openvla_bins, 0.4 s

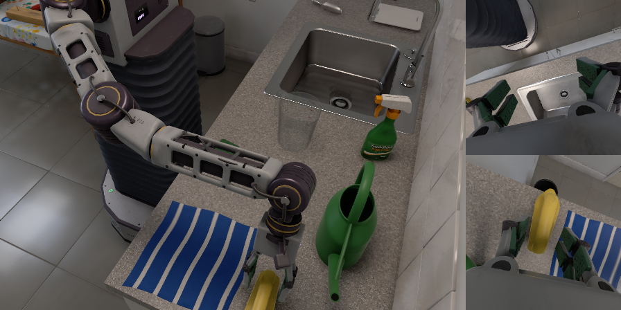R 70 257 758, -15 87 48, -93 -29 23, 62. L 76 -555 1260, -1 65 76, 41 -69 60, 112. Camera 1750, 1 -65 -76

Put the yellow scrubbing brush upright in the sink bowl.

119 154 128 128 127 127 132 128 128 128 128 128 128 255
